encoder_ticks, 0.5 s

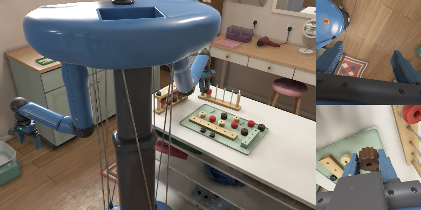R joints 39 27 83 -9 -114 -67, 440 -553 932, -14 -7 -99, 40 -92 0, 39. L joints 62 -9 118 0 -109 -102, 220 472 864, 0 0 -100, 64 77 0, 94. Torso joints 721. Base. Camera -1007 152 1768, 82 -23 -52, -26 -97 2
2497,2353,2996,1946,754,1291,39,2748,1944,3388,2050,812,892,94,721,0,0,2048

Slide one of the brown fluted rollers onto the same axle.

2476,2444,2888,1920,786,1142,29,2748,1944,3388,2050,812,892,94,721,0,0,2048
